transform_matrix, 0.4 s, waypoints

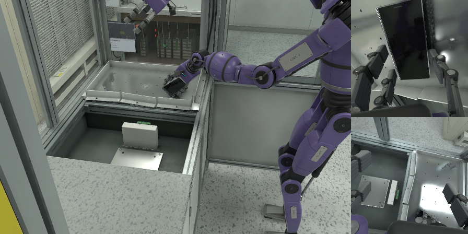R 804 50 1227, 71 0 -71, 0 -100 0, 128. L 676 -117 839, 55 -24 -80, -72 34 -60, 70. Camera 387 1345 1693, 16 -80 -57, -98 -19 0
right matrix: 0.707 -0.004 0.707 0.804 -0.001 -1.000 -0.004 0.050 0.707 0.002 -0.707 1.227; gripper: 0.128
left matrix: -0.416 -0.722 0.553 0.676 -0.909 0.337 -0.245 -0.117 -0.010 -0.605 -0.796 0.839; gripper: 0.070

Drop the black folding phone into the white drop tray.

left matrix: -0.415 -0.722 0.553 0.676 -0.910 0.334 -0.247 -0.117 -0.006 -0.606 -0.795 0.841; gripper: 0.098
